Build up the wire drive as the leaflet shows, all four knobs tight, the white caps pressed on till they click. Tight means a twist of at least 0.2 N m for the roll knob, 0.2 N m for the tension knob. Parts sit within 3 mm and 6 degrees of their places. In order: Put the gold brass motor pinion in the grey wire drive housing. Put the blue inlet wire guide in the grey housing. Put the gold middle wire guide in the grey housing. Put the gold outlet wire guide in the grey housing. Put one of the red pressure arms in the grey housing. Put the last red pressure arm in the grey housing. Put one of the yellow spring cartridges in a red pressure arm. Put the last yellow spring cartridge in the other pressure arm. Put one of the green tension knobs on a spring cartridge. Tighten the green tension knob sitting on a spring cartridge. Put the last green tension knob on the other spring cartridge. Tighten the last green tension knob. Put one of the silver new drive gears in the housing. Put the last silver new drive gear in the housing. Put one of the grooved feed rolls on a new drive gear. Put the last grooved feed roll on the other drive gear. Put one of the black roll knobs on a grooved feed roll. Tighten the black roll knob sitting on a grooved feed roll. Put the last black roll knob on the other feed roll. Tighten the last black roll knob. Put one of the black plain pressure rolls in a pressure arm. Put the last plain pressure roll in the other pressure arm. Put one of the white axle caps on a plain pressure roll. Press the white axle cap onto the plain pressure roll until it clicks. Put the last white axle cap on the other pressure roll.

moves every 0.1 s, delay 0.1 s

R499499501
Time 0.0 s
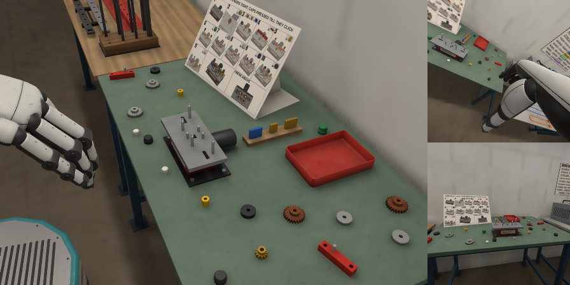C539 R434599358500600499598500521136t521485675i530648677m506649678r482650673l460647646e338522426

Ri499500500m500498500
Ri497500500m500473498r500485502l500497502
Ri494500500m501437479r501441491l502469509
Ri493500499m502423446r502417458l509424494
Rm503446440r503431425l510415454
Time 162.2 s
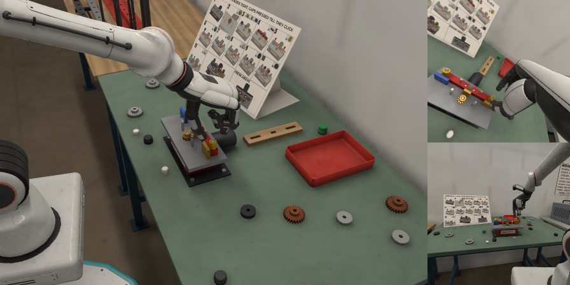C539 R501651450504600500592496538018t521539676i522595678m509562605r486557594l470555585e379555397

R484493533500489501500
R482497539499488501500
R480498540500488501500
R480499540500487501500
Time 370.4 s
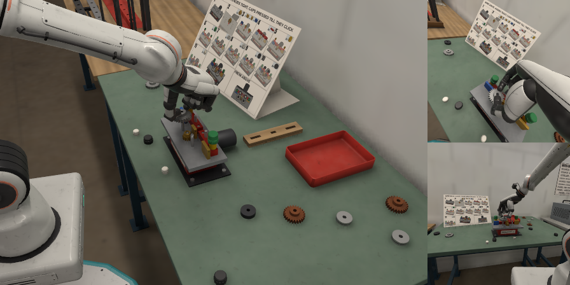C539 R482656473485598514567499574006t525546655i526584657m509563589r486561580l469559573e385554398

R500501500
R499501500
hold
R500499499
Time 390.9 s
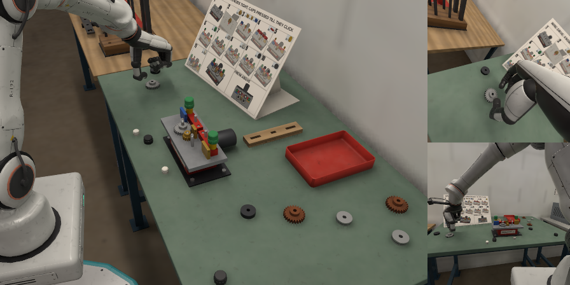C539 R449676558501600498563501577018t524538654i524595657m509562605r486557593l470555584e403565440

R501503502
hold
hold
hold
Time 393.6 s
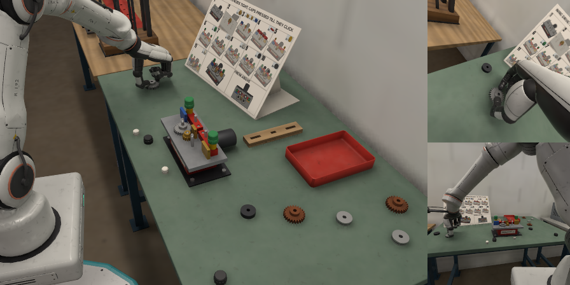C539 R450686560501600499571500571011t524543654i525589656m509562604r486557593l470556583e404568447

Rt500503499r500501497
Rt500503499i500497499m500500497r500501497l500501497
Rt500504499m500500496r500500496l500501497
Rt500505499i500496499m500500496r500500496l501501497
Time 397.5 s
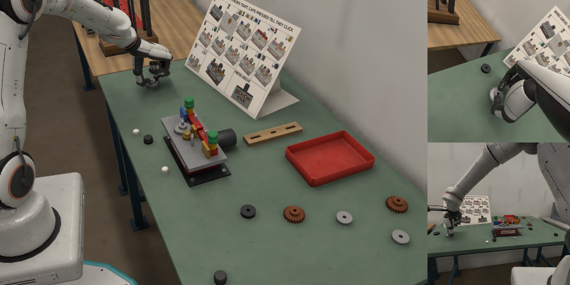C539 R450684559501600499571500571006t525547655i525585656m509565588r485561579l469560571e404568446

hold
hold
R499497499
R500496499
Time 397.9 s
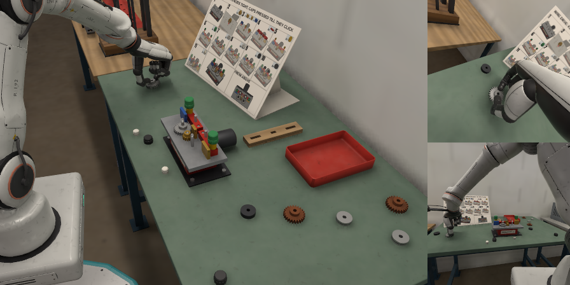C539 R450684559501600499571500571006t525547655i525585656m509565588r485561579l469560571e404568446

R500495499t501509496i502491496m500500501r500500501l500500501
R500496498t501508496i501492496
R500497499
R500498499
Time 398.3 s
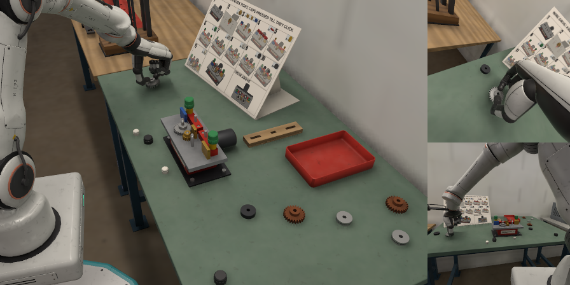C539 R450683559501600499571500571006t525547655i525585656m509565589r485561580l468560572e404567445

R500498499
Rt501510496i502490496
Rt501513494i502488494
Rt502515494i503486493
Rt502517492i503484491
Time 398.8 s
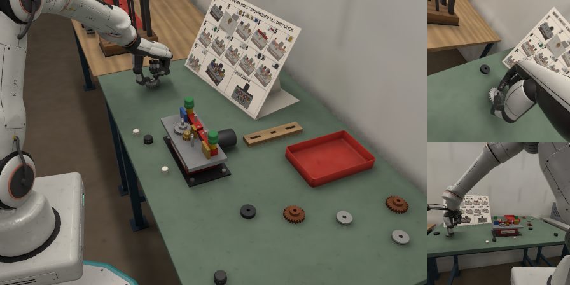C539 R450683559501600499571500571006t525547655i525584657m509565589r485561580l468560572e404567445

Rt502518491i503483490
hold
hold
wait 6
R500496496500500501500
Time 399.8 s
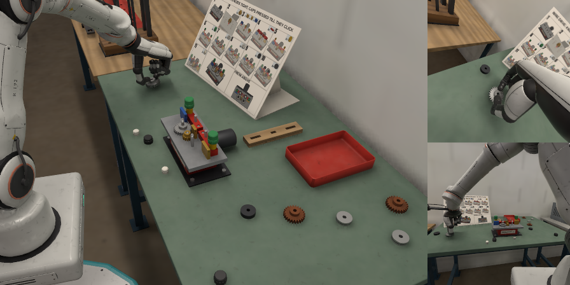C539 R450683559501600499571500571006t525547655i525584656m509565589r485561580l468560572e404567445

R500494493500499502500
R501492490500498502500
R502491486499498503500
R503487481499497503500
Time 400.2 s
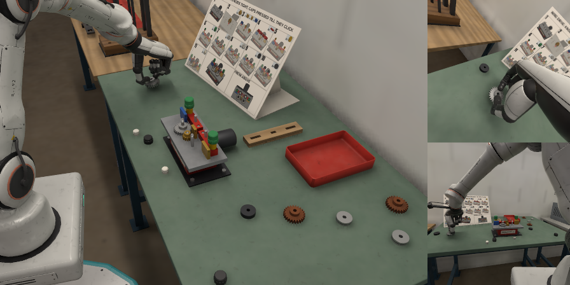C539 R450680556499600499569502572006t525547655i525584656m509565589r485561580l468560572e404566443

R504485477499496504500
R505484471499497504500
R505483466499498503500
R505483464499498503500
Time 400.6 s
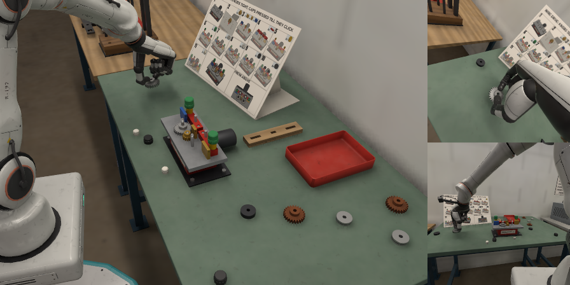C539 R452674545494600497566506575006t525547655i525584656m509565589r485561580l468560572e404561434

R505483464499498503500
R505484465498498502500
R504484465498498502500
R505484465498498502500
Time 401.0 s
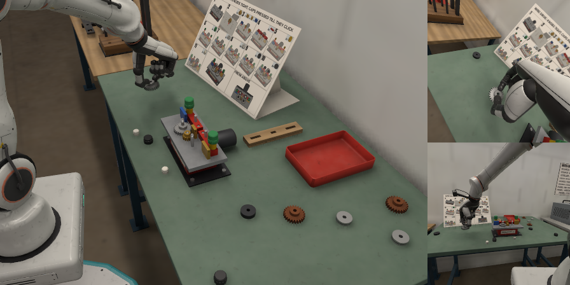C539 R454668530491600496563508577006t525547655i525584656m509565589r485561580l468560572e400557420

R506485465499498502500
R506487465498498502500
R508490464498499502500
R510492464
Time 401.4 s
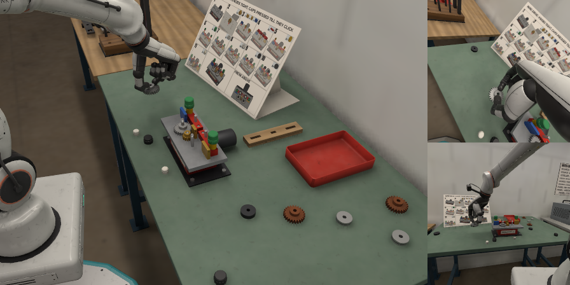C539 R456662515489599495561510579006t525547655i525584656m509565589r485561580l468560572e395555409

R512492463499499501500
R512492463
R512493464498499501500
R512494463
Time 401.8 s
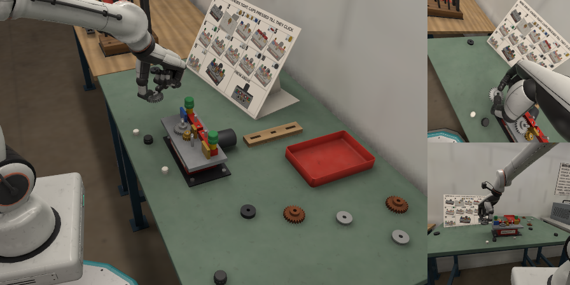C539 R460659499488599495560511579006t525547655i525584656m509565589r485561580l468560572e390554400

R513495462
R513494463499499501500
R513493463
R512493464
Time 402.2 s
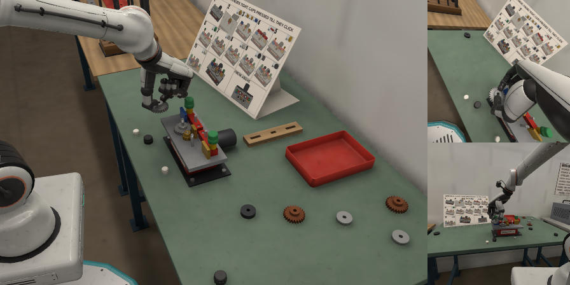C539 R466657483487599495559512580006t525547655i525584656m509565589r485561580l468560572e384555395

R511494463498500501500
R513495464
R518495465498499501500
R522498470
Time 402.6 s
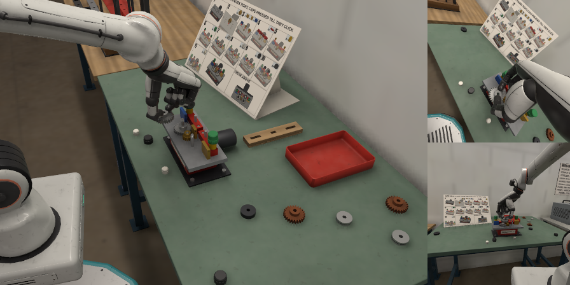C539 R471654468487599494558513580006t525547655i525584656m509565589r485561580l468560572e378555394

R525500476
R526502481
R525502486
R521504492
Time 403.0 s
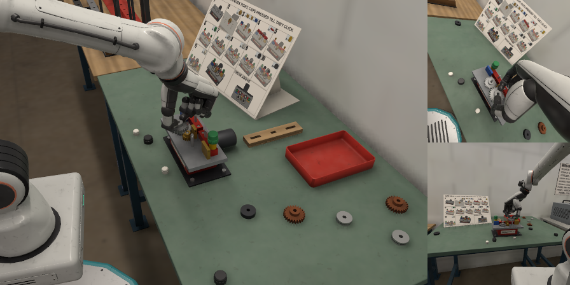C539 R481655458486599493558514580006t525547655i525584656m509565589r485561580l468560572e383555398

R516504496
R511503497
R506502498
R503500500
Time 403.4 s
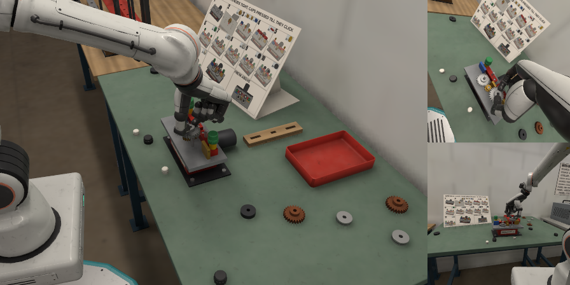C539 R488657456485599493558515580006t525547655i525584656m509565589r485561580l468560572e390554401

R501499500
hold
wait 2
R499500499501501500500
R500501500501502501500
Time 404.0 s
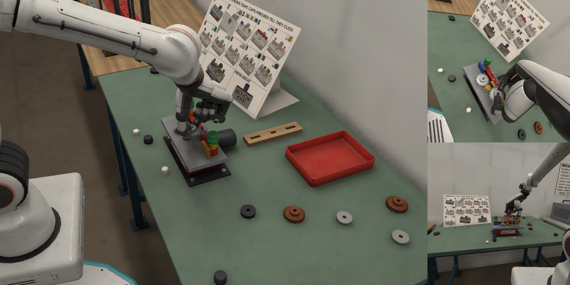C539 R488657456486599493558514580006t525547655i525584656m509565589r485561580l468560572e390554401

R500500500
hold
hold
R500500499
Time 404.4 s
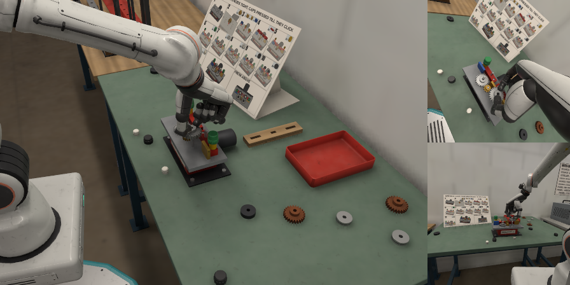C539 R488657456485599494559514579006t525547655i525584656m509565589r485561580l468560572e391554401

R500501499500501500500
R500503499
R499503499
hold
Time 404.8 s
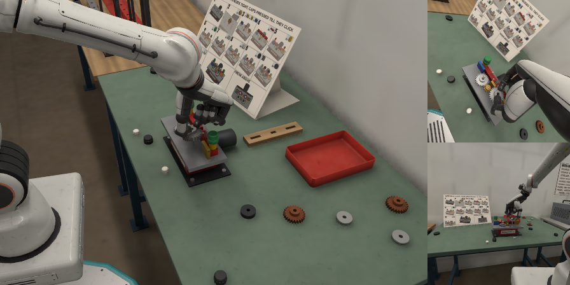C539 R489658456485599494560514579006t525547655i525584656m509565589r485561580l468560572e391554401

hold
R500499500
hold
hold
hold
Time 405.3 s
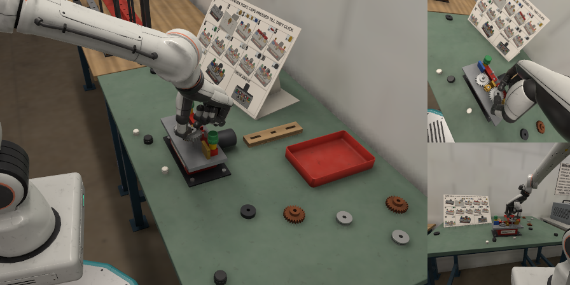C539 R489659456485599494560514579006t525547655i525584656m509565589r485561580l468560572e391554401

R500500499
R500502500
R500503500
Rt503519490i503483491
R500501499
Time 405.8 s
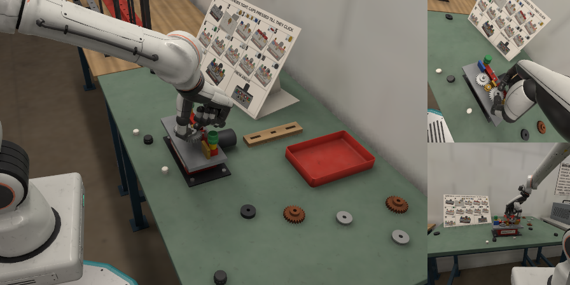C539 R489660456484599494560515579006t525547655i525584656m509565589r485561580l468560572e392554401

R500502499
hold
hold
hold
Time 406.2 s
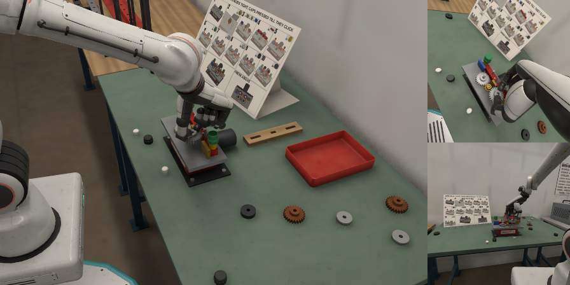C539 R489661456485599494560515579006t525547655i525584656m509565589r485561580l468560572e392554401

R499499500
R499501500
hold
R499501499
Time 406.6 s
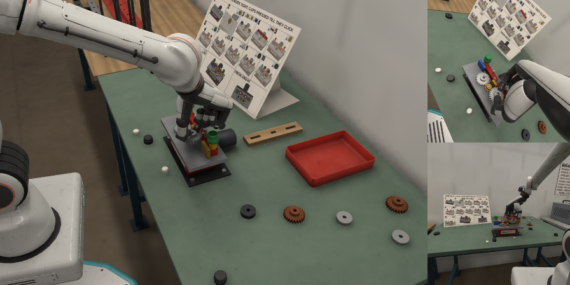C539 R489661456485599494560515579006t525547655i525584656m509565589r485561580l468560572e392554401

hold
R500500500
hold
hold
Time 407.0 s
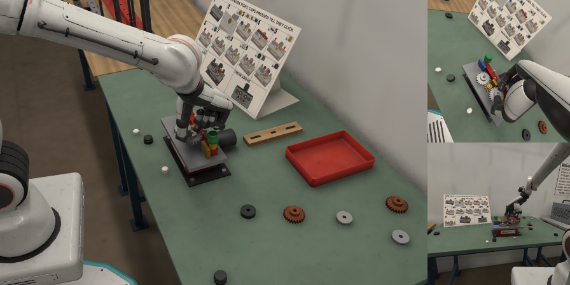C539 R489662456485599494560515579006t525547655i525584656m509565589r485561580l468560572e392554401

Rt502514493i503487494
Rt501505498i501496498
Rt500499500i500501500
Rt500498500
Rt500497500i499502500
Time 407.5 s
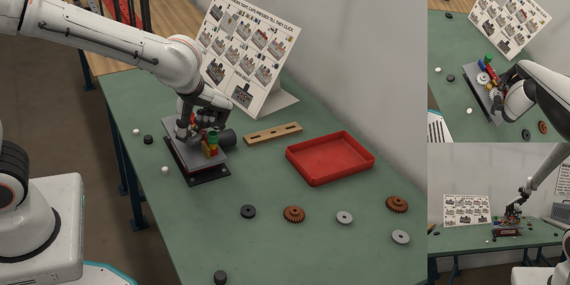C539 R489662456485599494560514579006t525547655i526584657m509565589r485561580l468560572e392554401

Rt500495500i499506500m500499505r500498503l501498503
Rt500497500m500498510r501496505
Rm500497511r500498509l501497507
Rm500499509r500499507l501499504
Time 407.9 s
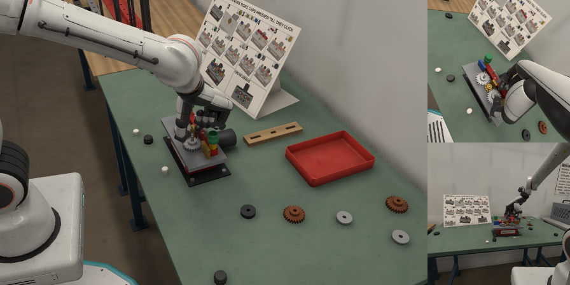C539 R489662456485599494560514579012t525543655i525590657m509563594r486559583l468558575e392554401

Rm500500503r500500506l502497505
Rm500500503r500499504l501498504
Rm500500503r500500503
R499499499r500500503l500500502
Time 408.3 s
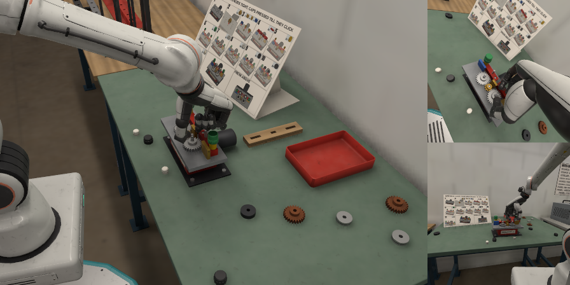C539 R489662456485599494560514579013t525542655i524591657m509562602r486557591l470555581e392554401

Rl500501502
hold
hold
R500492499501501499500
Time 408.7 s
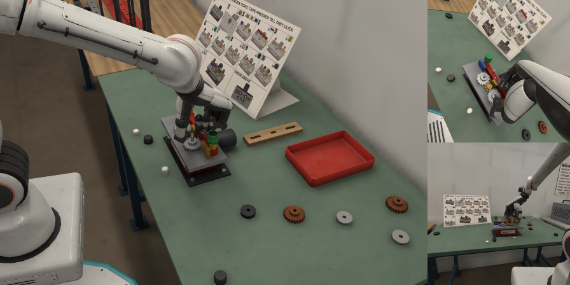C539 R488662456485599494560514579013t525542655i524591657m509562605r486557594l470555584e392554401

R500484498
R504476492500503499500
R510473485500504498500
R519474477501506497500
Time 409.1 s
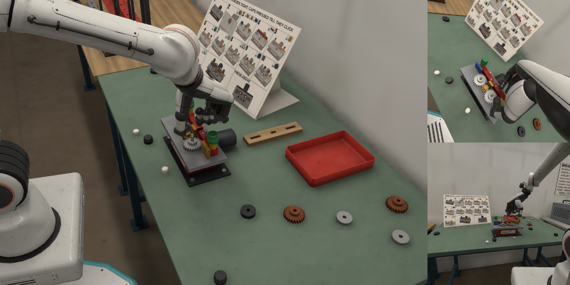C539 R490654454486599495563513577013t525542655i524591657m509562605r486557594l470555584e389554400

R529480472501507497500t500497500i500503500
R536493471500506497500t499492500i499508500
R540505473500504498500t499491500i499509500
R543509475500504498500t499493500
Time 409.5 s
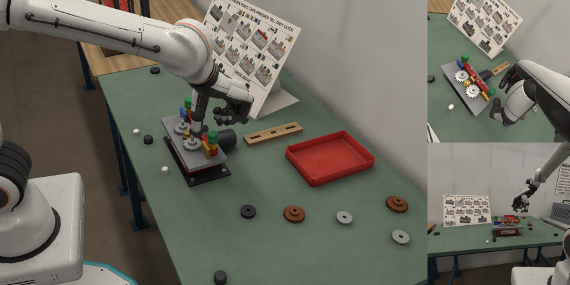C539 R503648443491600498570508571021t524537655i524597657m509562605r486557594l470555584e390554401

R544509476500504497500
R543508475500504497500
R541507474500504497500
R541508475499504497500
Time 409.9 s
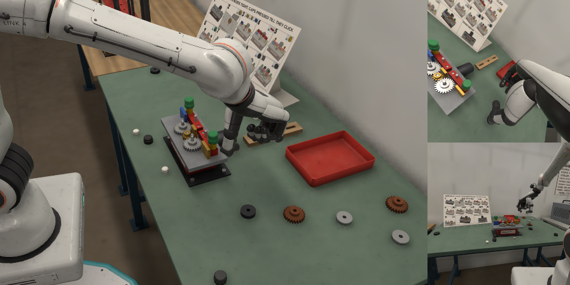C539 R522651432492600499574506567027t524532655i523601657m509562605r486557594l470555584e406556402

R542510476499504496500
R544513479500504496500
R545515481500503497500
R544517483500503497500
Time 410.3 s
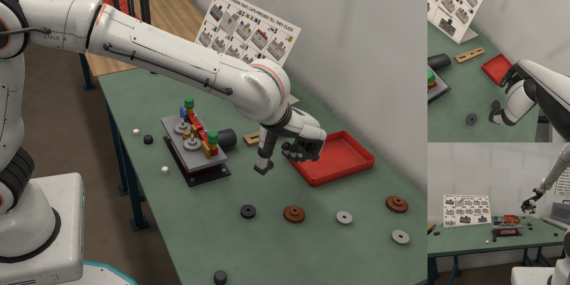C539 R541656422495600499578504563027t524532655i523601657m509562605r486557594l470555584e421560400

R543518485500503497500
R542518484500504497500
R542518483500504496500
R541520484500503496500
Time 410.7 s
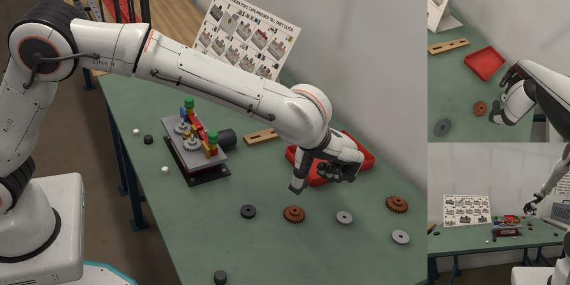C539 R560664414497600499581503559027t524532655i523601657m509562605r486557594l470555584e438568397

R539524487500502497500
R531526491500502497500
R522525494
R514519497
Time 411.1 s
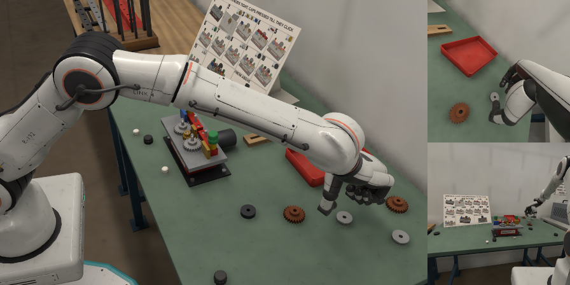C539 R576675408499600499582501557027t524532655i523601657m509562605r486557594l470555584e452580395

R508512499
R503505501
hold
hold
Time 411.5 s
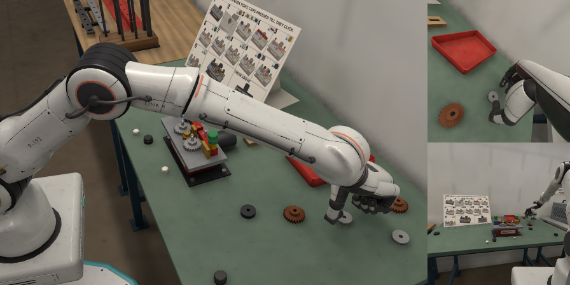C539 R579679408500600499583500556027t524532655i523601657m509562605r486557594l470555584e456584394

hold
hold
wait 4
R498505500
R498510499
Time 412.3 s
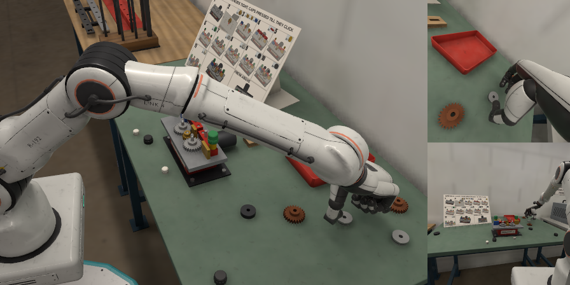C539 R579679408501600499583500557027t524532655i523601657m509562605r486557594l470555584e456584394

R499513499
R499512500
R498509501
R499504501
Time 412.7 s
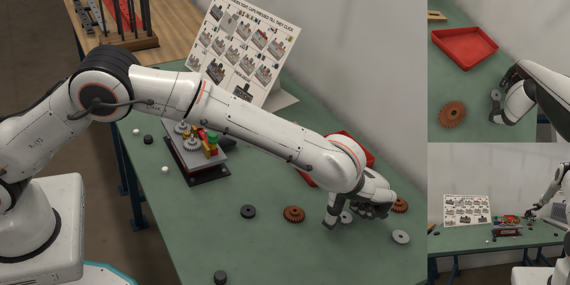C539 R579685408501600499582500557027t524532655i523601657m509562605r486557594l470555584e457585394

R499501500
R499501500
hold
hold
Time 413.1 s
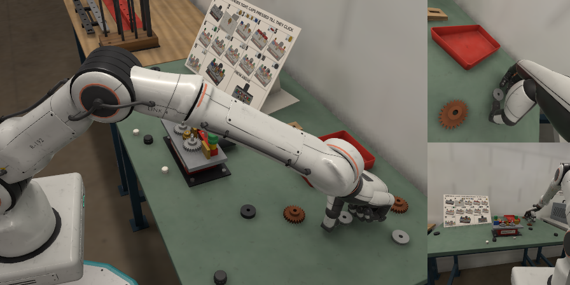C539 R579687408501600499583500556027t524532655i523601657m509562605r486557594l470555584e458585394

hold
R499500500
R499501500
hold
hold
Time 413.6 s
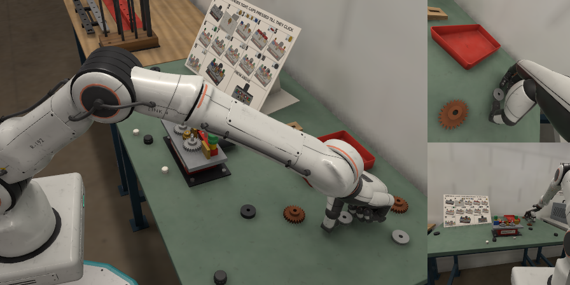C539 R579687408501600499583500557027t524532655i523601657m509562605r486557594l470555584e458586394

hold
R498500500
hold
R499500499
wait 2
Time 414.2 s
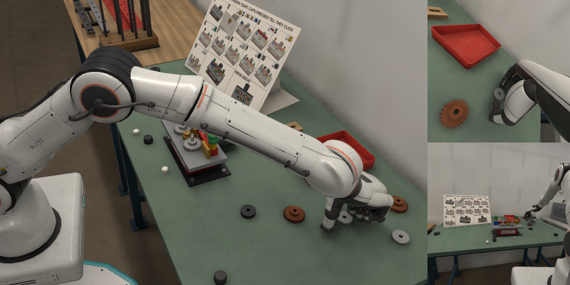C539 R579687408501600499582500557027t524532655i523601657m509562605r486557594l470555584e458585394

hold
R499500501
hold
R500500500
hold
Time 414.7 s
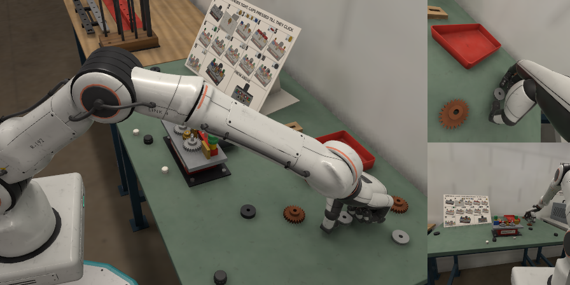C539 R579688408501600499583500557027t524532655i523601657m509562605r486557594l470555584e458586394

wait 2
Rt501509500i501495500
hold
R498500500i500495500
Rt499497499i500495500
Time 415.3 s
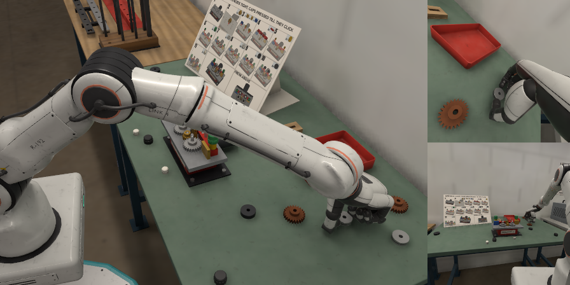C539 R579688408501600499582500557019t524539655i524597656m509562605r486557594l470555584e458586394

Rt499499499i500497499
Rt500507496i501491496m500500497r500500496l501501497
Rt502517494i503486493m500499495l501501496
Rt502518493i503484493r500500496
